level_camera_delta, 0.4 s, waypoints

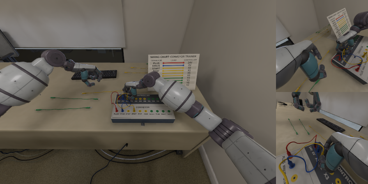R -79 565 505, -32 92 -24, -65 -4 76, 1, tips 24 41 134, 27 69 136, 9 56 78. L -277 439 519, 28 94 -18, -49 -2 -87, 12, tips 24 -35 133, 26 -81 135, 9 -55 93. Base. Head 0 45. Camera 629, 0 71 71, 100 0 0

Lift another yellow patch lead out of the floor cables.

R509498506500500500511t500492500i499512499m500499506 L463558547506472517500t500501500i500500500m500500499 B501500500
